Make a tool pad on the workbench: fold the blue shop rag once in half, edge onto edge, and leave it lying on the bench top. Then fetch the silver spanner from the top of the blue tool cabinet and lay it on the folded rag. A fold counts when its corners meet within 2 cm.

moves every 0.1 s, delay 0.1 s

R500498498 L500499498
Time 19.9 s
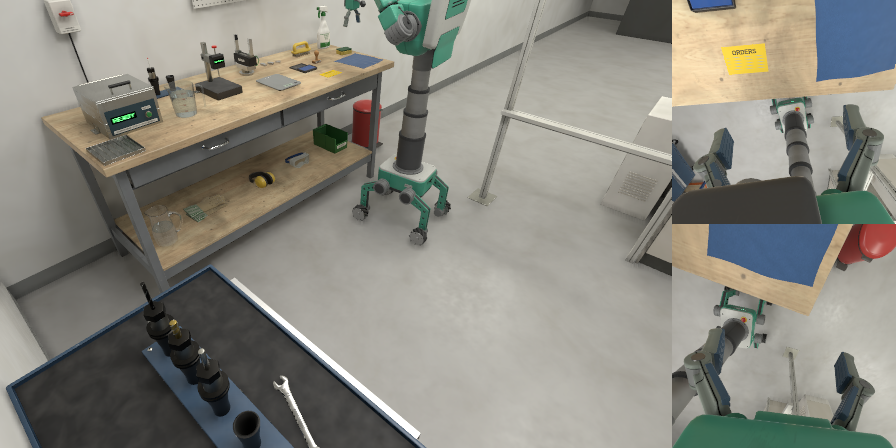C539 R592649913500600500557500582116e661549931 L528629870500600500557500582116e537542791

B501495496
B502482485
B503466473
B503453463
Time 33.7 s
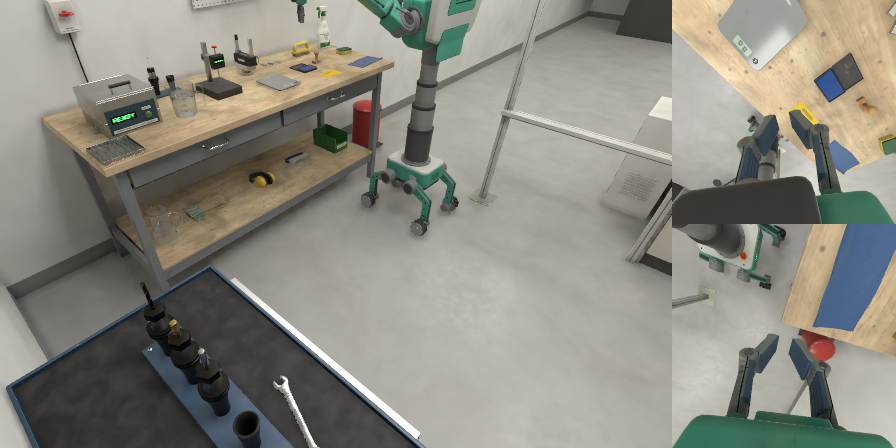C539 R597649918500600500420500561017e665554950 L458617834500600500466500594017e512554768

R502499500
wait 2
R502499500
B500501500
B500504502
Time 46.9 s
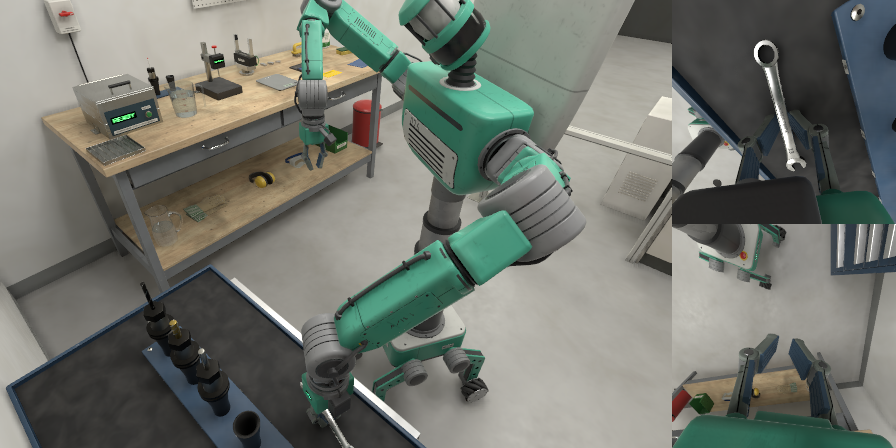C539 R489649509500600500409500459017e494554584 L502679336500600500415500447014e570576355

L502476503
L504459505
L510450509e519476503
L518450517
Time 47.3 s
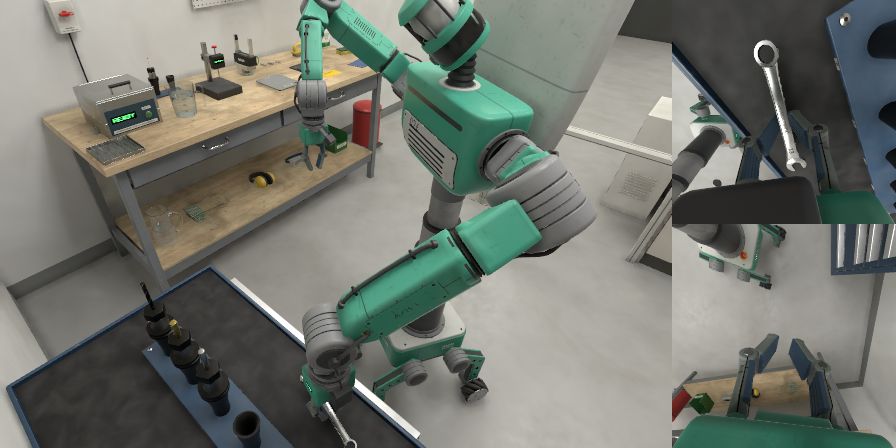C539 R489649509500600500409500459017e494554584 L503668336500600500415500448014e576567356

L527457524
L534469530
L539479534e534478504
L542487536e534483504
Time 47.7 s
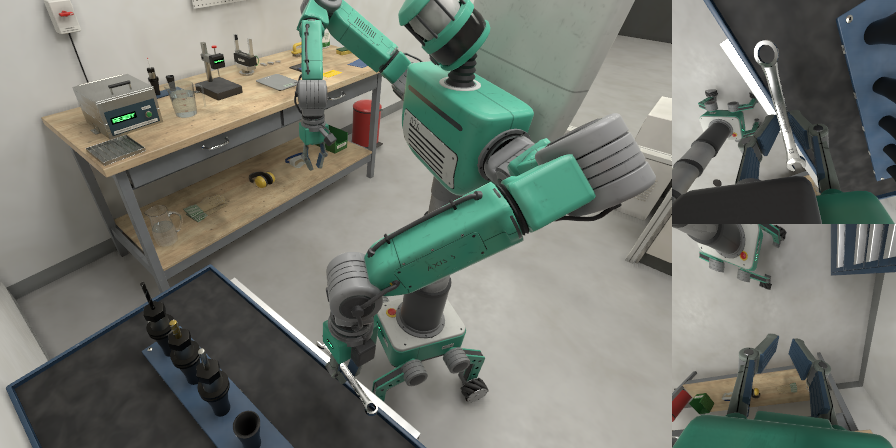C539 R489649509500600500409500459017e494554584 L514653347499600500415499448014e591555358

L540492535e530485505
L532495529e521489505
L522497520e512493504
L511498511e504497502
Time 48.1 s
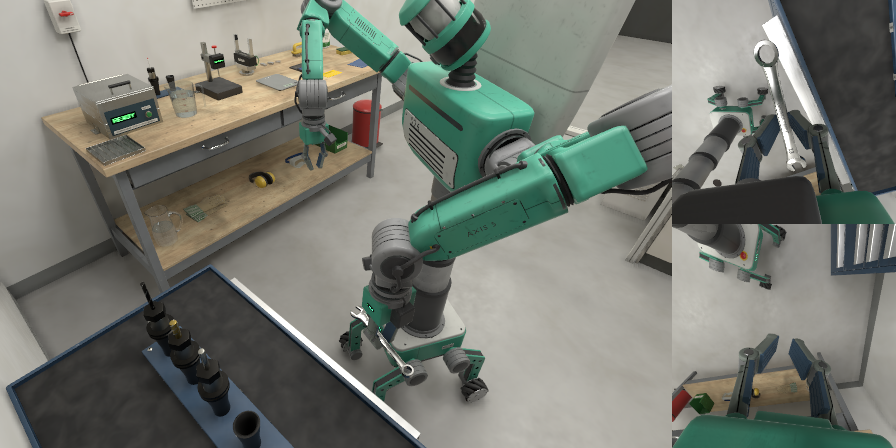C539 R489649509500600500409500459017e494554584 L529650359499600500415499448014e602550361

L504499504e499500500
Le498501499
hold
hold
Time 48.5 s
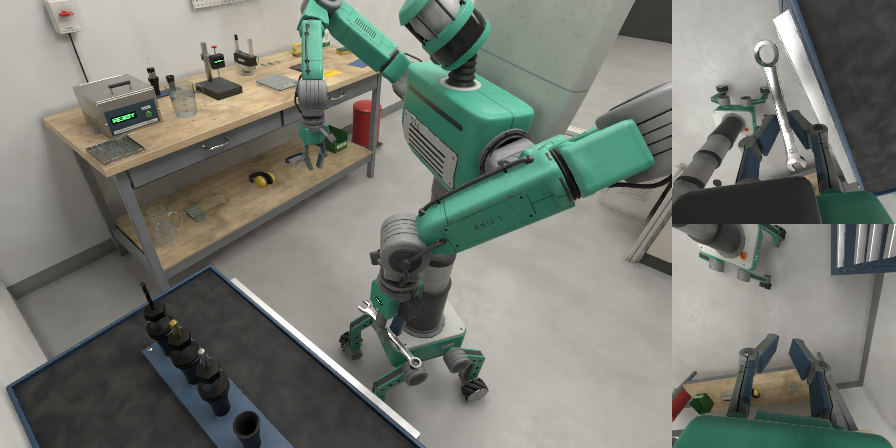C539 R489649509500600500409500459017e494555584 L530650361500600500415500447014e602549361

hold
L501497503
L500497504
hold
hold
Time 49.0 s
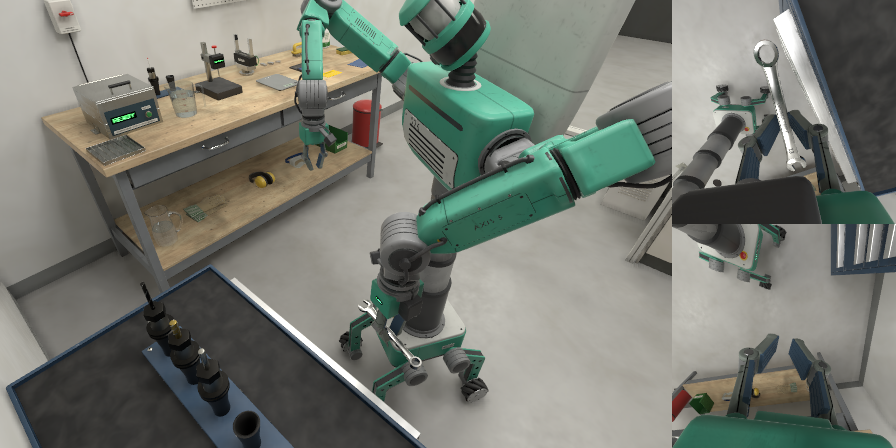C539 R489649509500600500409500459017e494554584 L530650361500600500415500447014e602549361

hold
hold
B500498499
B500495498
B500491496
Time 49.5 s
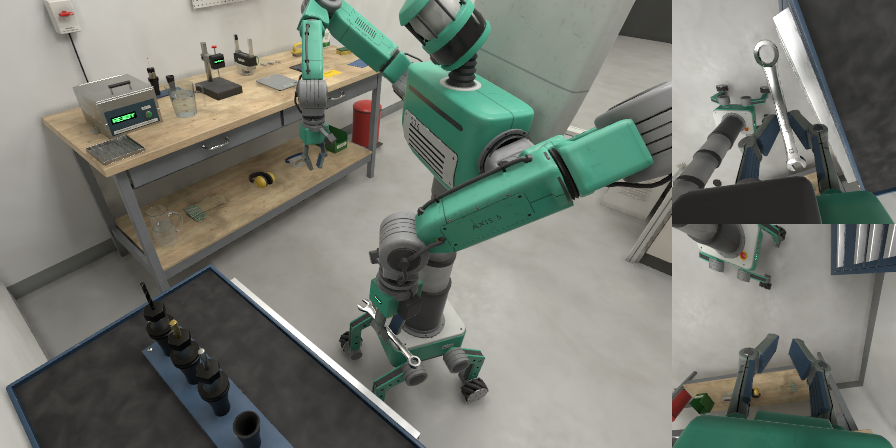C539 R489649510500600500409500459017e494555585 L530650362500600500415500448014e601549362

B500487495
B500483493
B501480491
L501497504 B501477490
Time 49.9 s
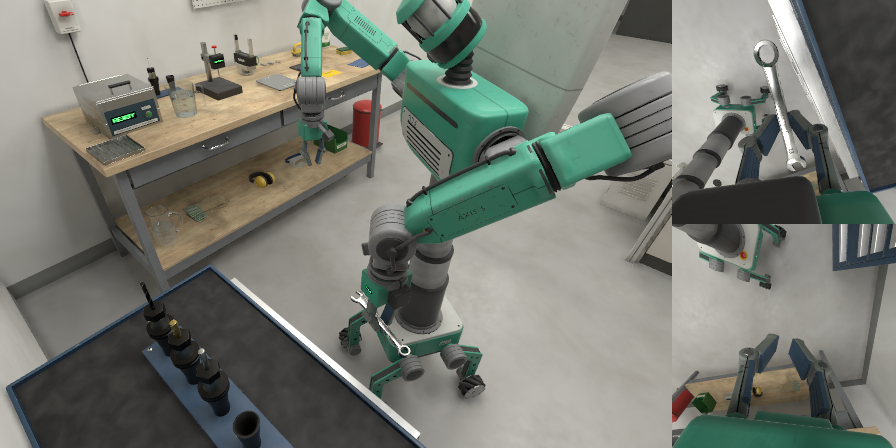C539 R487649518500600500408500461017e494555594 L525650370500600500414500449014e596548369

B500473489
B500470487
B500467485
B500463484
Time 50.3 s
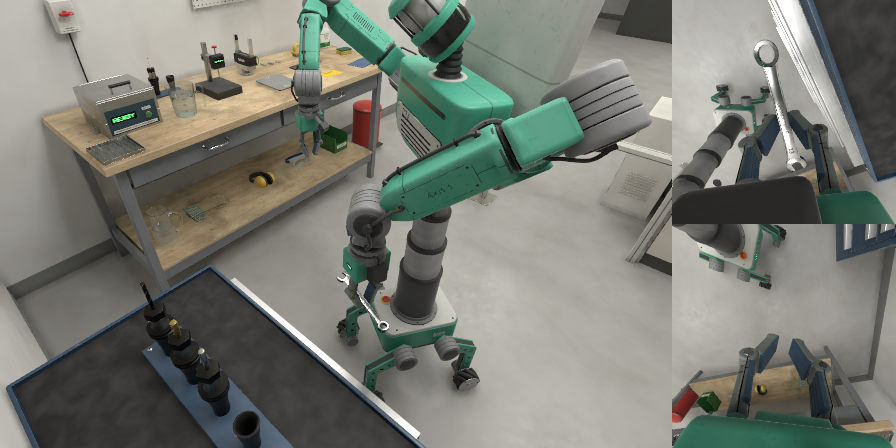C539 R484649534500600500406500465017e494555610 L517650384500600500412500453014e587548380

B500460483
B501457482
B501454480
B500450479
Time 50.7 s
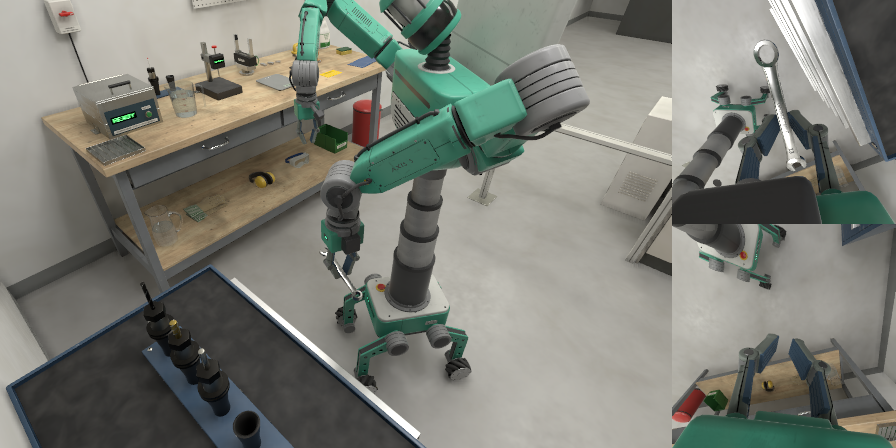C539 R481649557500600500405500470017e495555632 L505650406500600500410500457014e576548398

B500448477
B500445476
B500443475
L501498501 B500440474
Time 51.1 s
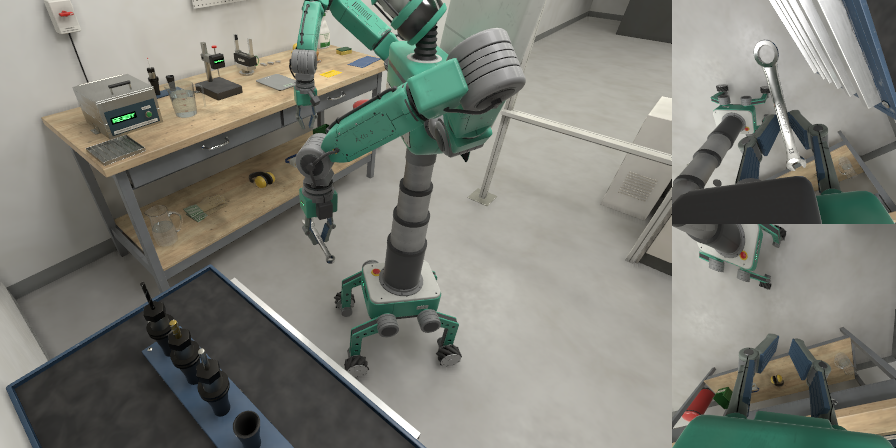C539 R479649587500600500403500476017e498555660 L492650434500600500407500464014e562548422

B500438473
B500436473
B500434471
B500432470
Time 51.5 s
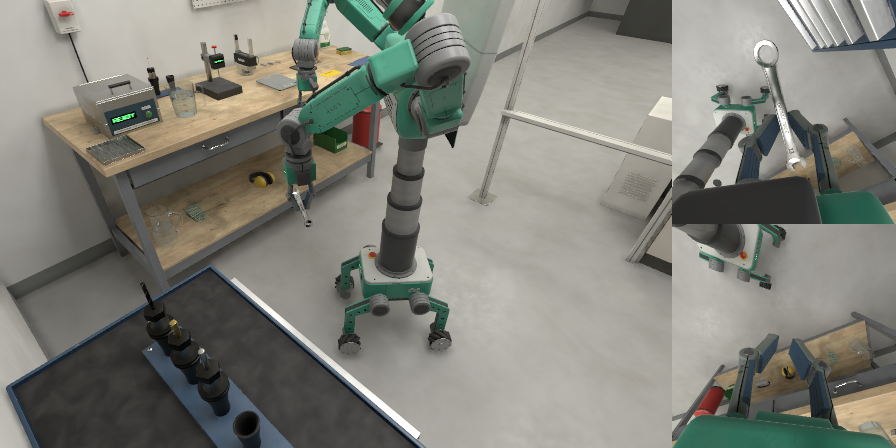C539 R479649621500600500401500484017e503555693 L480650468500600500404500471014e549549450

B499430470
B499428469
B499426468
B500425468
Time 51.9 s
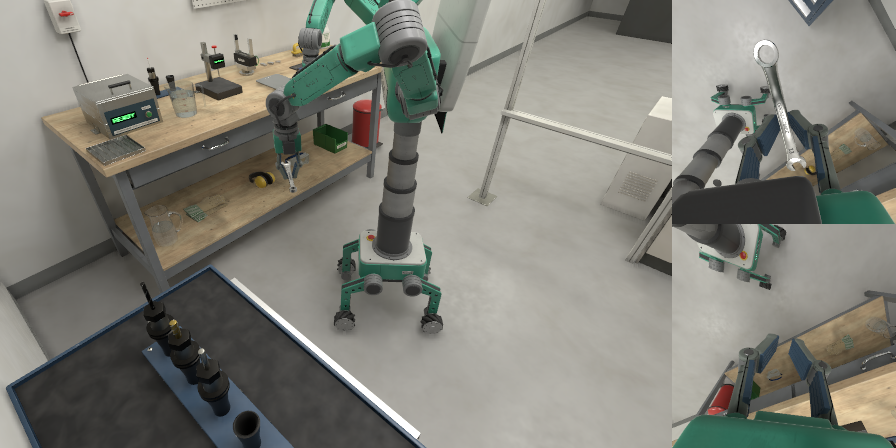C539 R482649660500600500400500493017e513555729 L469650507500600500402500480014e536549483

B500424467
B500423467
B499423467
B499422466
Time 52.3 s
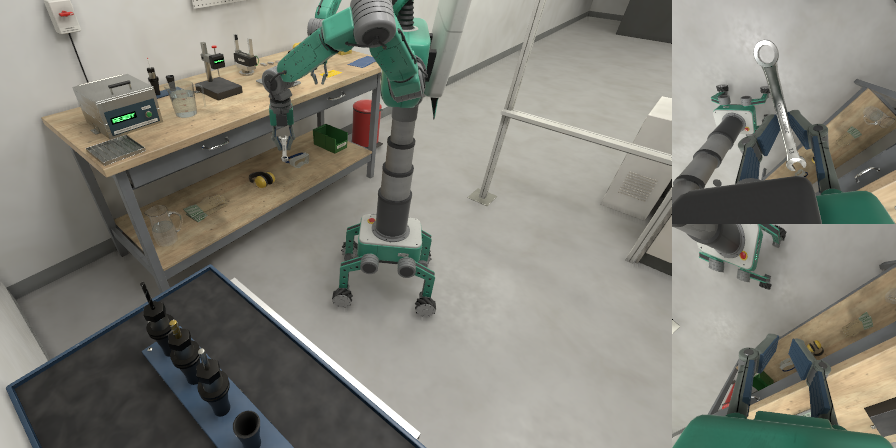C539 R489650702500600500400500503017e527555767 L462650551500600500401500490014e526549520

B499421465
B499421466
B499421466
B499421465
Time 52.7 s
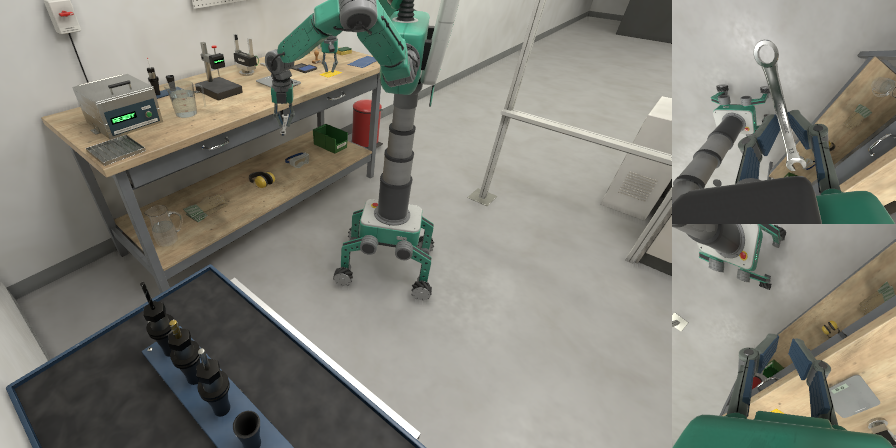C539 R501649743500600500401500513017e545555804 L459650596500600500400500500014e519549558

B500420465
B500421466
B499422466
B499422466
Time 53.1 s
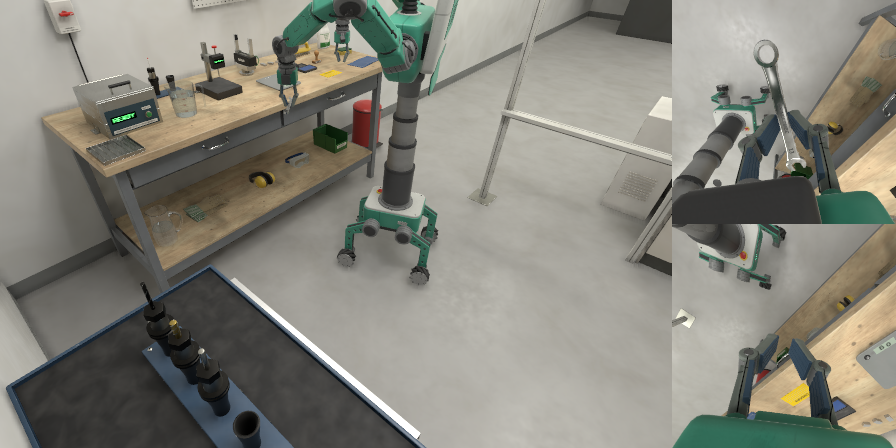C539 R517650783500600500403500523017e567555840 L460650641500600500401500510014e517549598

B500423467
B500424468
B499425468
B499426468
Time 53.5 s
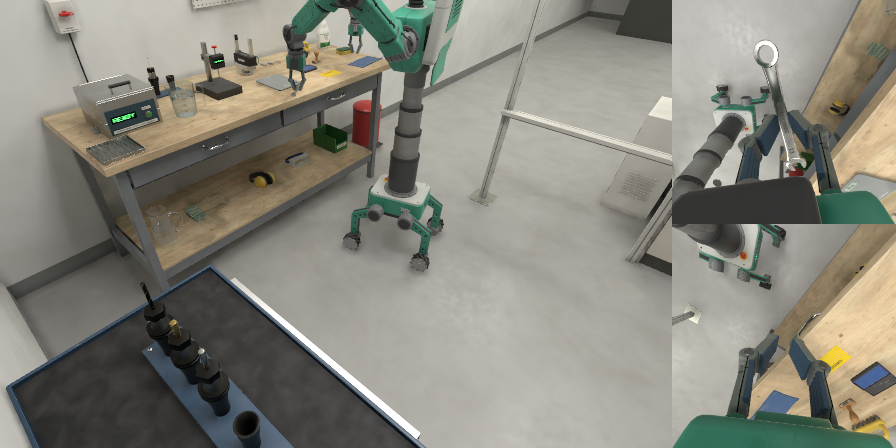C539 R536649820500600500405500532017e591555871 L465650684500600500402500520014e518549635

B499428468
B500430469
B500432470
B500433471
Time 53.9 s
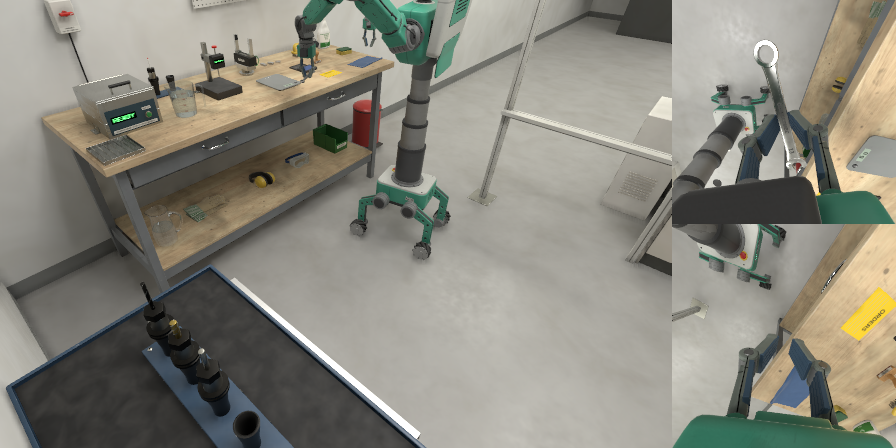C539 R557649853500600500409500541017e616554899 L474650724500600500404500529014e522549670

B499435472
B500438473
B500440474
B500442475
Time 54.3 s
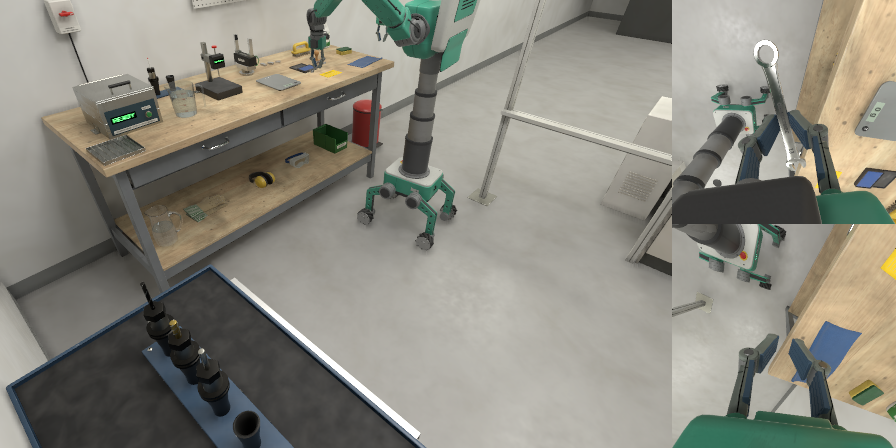C539 R578649880500600500412500548017e641554921 L485650758500600500407500536014e528549701

B500445476
B500448478
B500451479
B500453480
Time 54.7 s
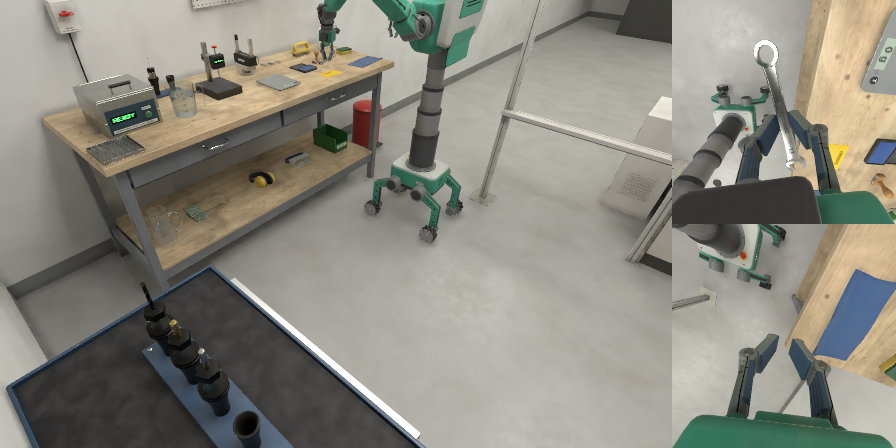C539 R598649902500600500416500554017e663554938 L497650786500600500409500542014e536549726

B500456481
B500459482
B501463484
B501466485
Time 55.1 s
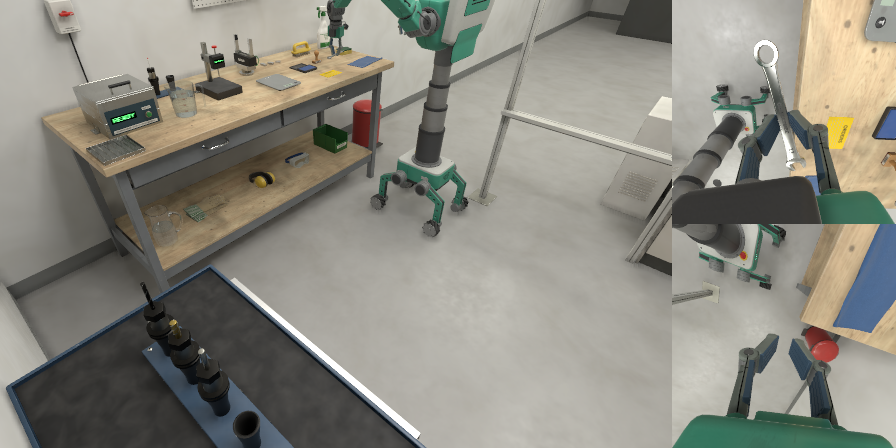C539 R614649918500600500419500558017e681554950 L507650808500600500412500547014e543549745

B500469487
B500473488
B500476489
B500480491
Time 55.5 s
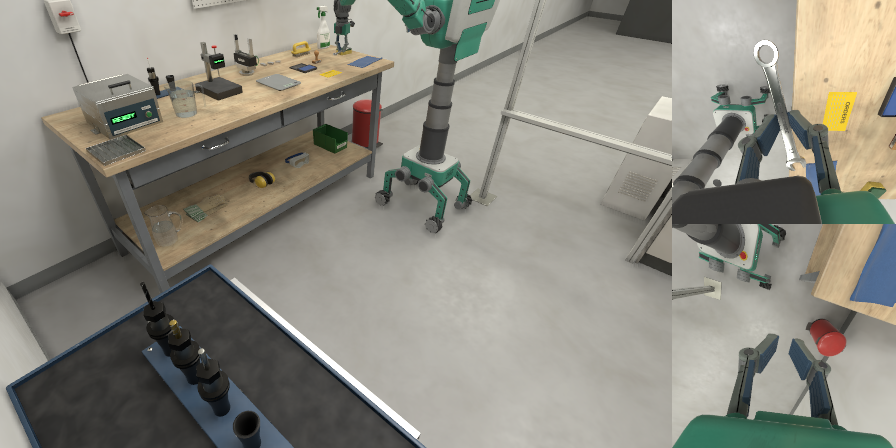C539 R626649928500600500421500561017e693554958 L515650822500600500413500550014e548549758

B500483493
B501487494
B500490496
B500494498
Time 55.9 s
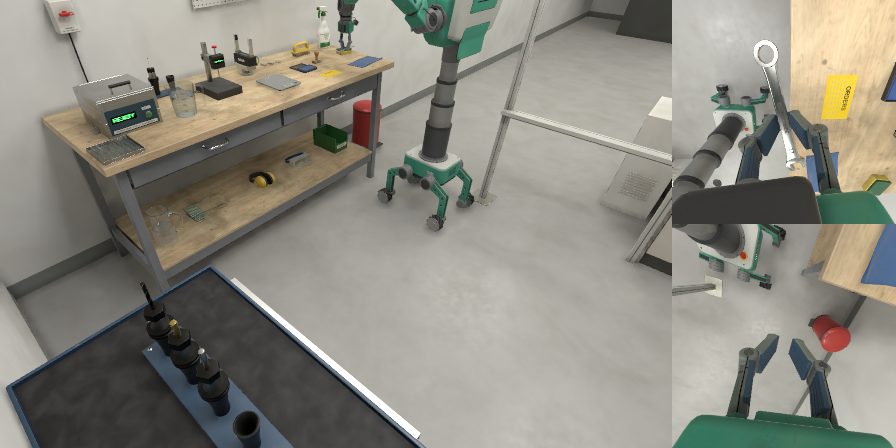C539 R631650933500600500422500562017e700554962 L519650829500600500414500552014e551549765

hold
hold
hold
hold
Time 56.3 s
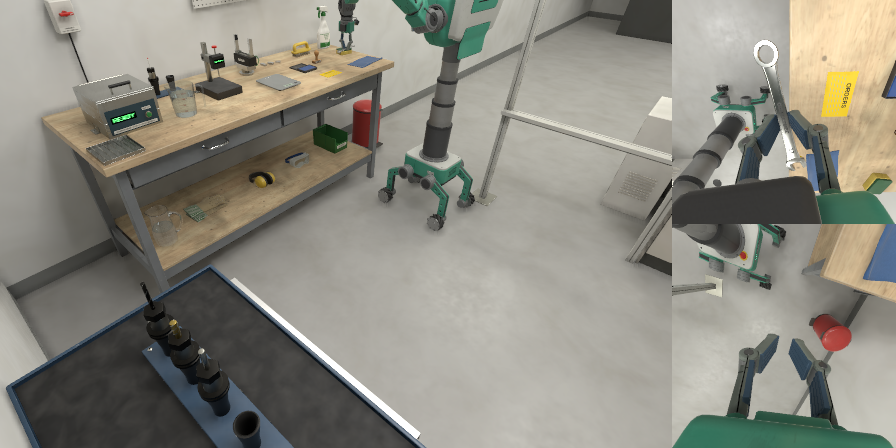C539 R632649933500600500422500563017e700554962 L519650829500600500414500552014e551549765

hold
hold
hold
L507498513
L513499528500501500500
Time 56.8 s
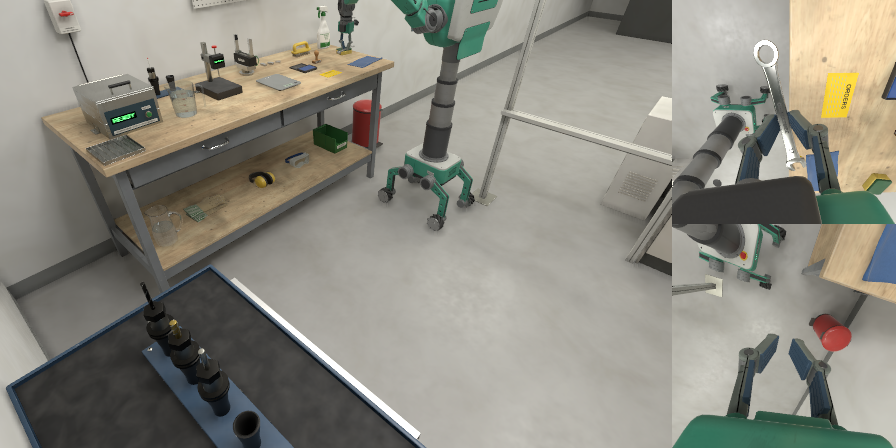C539 R631649933500600500422500563017e700555963 L519650829500600500414500552014e551548767

L519501546500502500500e492496543
L523502558500502500500e492498553
L525504563500502500500e494500559
L526505563501502500500e498503560
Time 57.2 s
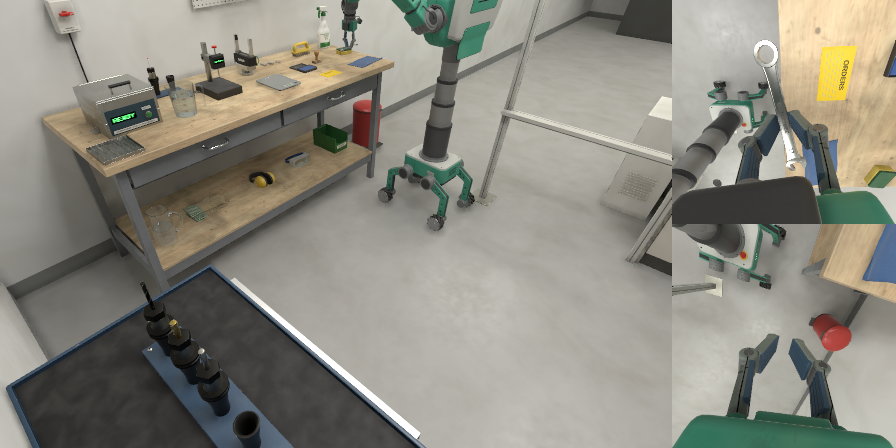C539 R631649933500600500422500563017e700554963 L526652849500600499416501554014e549546789

L526506563502502500500e500506559
L525507562502502500500e502509558
L525509562501503500500e504513559
L525511562e506518558
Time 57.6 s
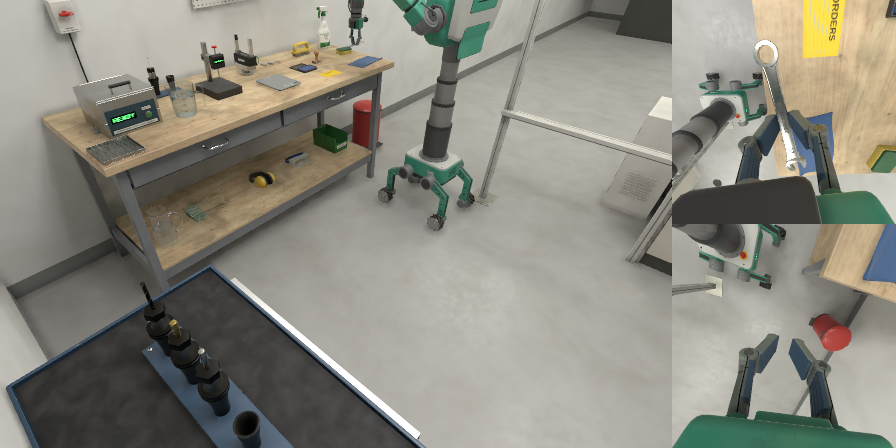C539 R632649933500600500422500563017e700554962 L536655876500600499417501556014e550549814

L524514561501502500500e509522557
L524517560501502500500e511526556
L523522558501503501500e511531554
L522529555e512537552
